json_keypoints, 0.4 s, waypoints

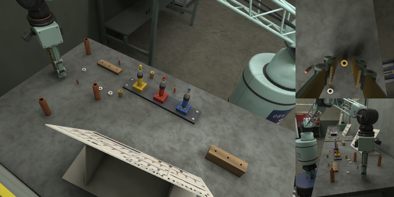R -233 -1007 38, 0 0 -100, -91 -41 0, 37. Base. Camera 545 -819 699, -62 20 -76, 23 97 6
{"arm": {"points": [-233.3, -1007.8, 158.4, -207.1, -995.8, 38.5, -259.0, -1019.1, 38.4]}, "base": [0.0, 0.0, 0.000]}

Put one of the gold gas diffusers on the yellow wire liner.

{"arm": {"points": [-232.5, -1007.3, 158.6, -223.6, -1003.2, 38.6, -241.9, -1011.3, 38.7]}, "base": [0.0, 0.1, 0.000]}
